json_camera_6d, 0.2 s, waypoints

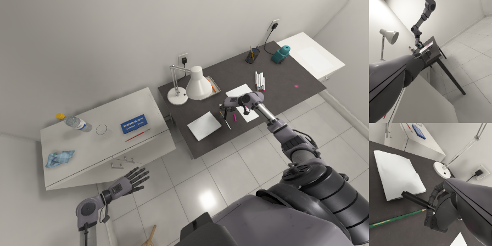R 295 -92 886, 0 36 93, -93 -34 13, 4, tips 16 31 108, 22 56 109, 5 45 63, -12 43 56, -28 40 51. L -273 344 692, 24 19 95, -78 62 8, 29, tips 56 -104 75, 30 -143 97, 5 -154 102, -20 -145 97, -44 -122 85. Base. Camera 1615, 0 -36 -93
{"right": {"position": [0.295, -0.092, 0.886], "rotation": [-0.362, 0.869, -0.337, -0.932, -0.337, 0.132], "gripper": 0.004, "thumb": [0.016, 0.031, 0.108], "index": [0.022, 0.056, 0.109], "middle": [0.005, 0.045, 0.063], "ring": [-0.012, 0.043, 0.056], "little": [-0.028, 0.040, 0.051]}, "left": {"position": [-0.273, 0.344, 0.692], "rotation": [0.573, 0.763, -0.300, -0.783, 0.618, 0.075], "gripper": 0.029, "thumb": [0.056, -0.104, 0.075], "index": [0.030, -0.143, 0.097], "middle": [0.005, -0.154, 0.102], "ring": [-0.020, -0.145, 0.097], "little": [-0.044, -0.122, 0.085]}, "base": [0.000, 0.000, 0.000]}

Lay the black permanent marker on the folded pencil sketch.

{"right": {"position": [0.266, -0.082, 0.883], "rotation": [-0.496, 0.810, -0.314, -0.869, -0.461, 0.181], "gripper": 0.000, "thumb": [0.017, 0.036, 0.107], "index": [0.022, 0.052, 0.107], "middle": [0.005, 0.044, 0.063], "ring": [-0.012, 0.043, 0.056], "little": [-0.027, 0.040, 0.051]}, "left": {"position": [-0.273, 0.344, 0.692], "rotation": [0.573, 0.763, -0.300, -0.783, 0.618, 0.075], "gripper": 0.029, "thumb": [0.056, -0.104, 0.075], "index": [0.030, -0.142, 0.098], "middle": [0.005, -0.153, 0.102], "ring": [-0.020, -0.145, 0.098], "little": [-0.044, -0.121, 0.086]}, "base": [0.000, 0.000, 0.000]}
